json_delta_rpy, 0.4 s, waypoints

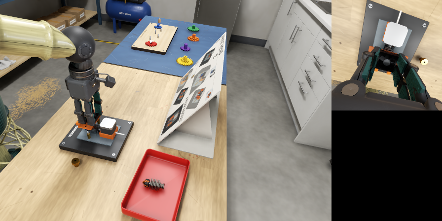R 633 126 97, 0 0 -100, 22 -98 0, 39. Camera 1025 -255 573, -26 71 -65, 91 41 8

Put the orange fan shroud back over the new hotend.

{"arm": {"position": {"x": 4.3, "y": 0.7, "z": -11.3}, "rotation": {"roll": -0.1, "pitch": -0.2, "yaw": 0.1}, "grip": 0.30}}
